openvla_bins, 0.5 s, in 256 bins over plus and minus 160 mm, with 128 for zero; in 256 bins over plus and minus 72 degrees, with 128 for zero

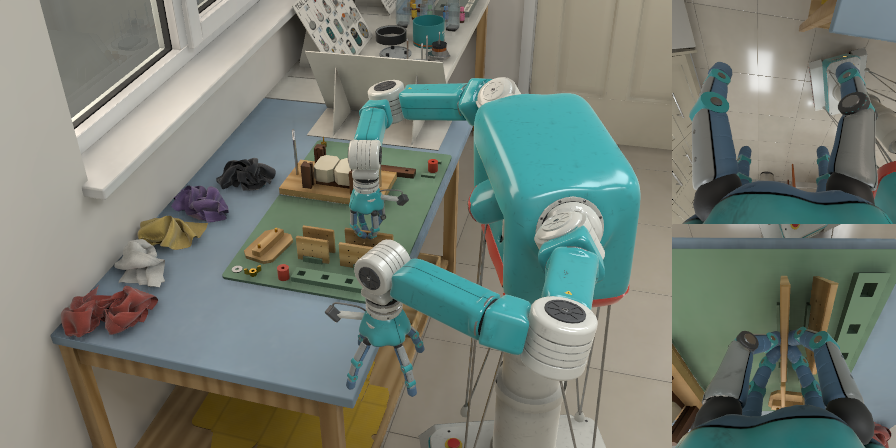R 77 20 1966, 6 82 57, -90 29 -34, 8, tips 0 -11 123, 11 0 122, 0 11 123, -11 0 122. L 87 243 1413, 6 82 57, -54 -45 71, 126, tips 0 73 123, 73 0 123, 0 -73 123, -73 0 123. Base. Camera 1224, -6 -82 -57

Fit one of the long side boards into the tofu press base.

120 75 101 128 128 128 0 128 128 128 128 128 128 128 128 128 128 128 128 128 128 128 128 128 128 255 128 128 128 128 128 128 128 128 128 128 128 128 128 128 128
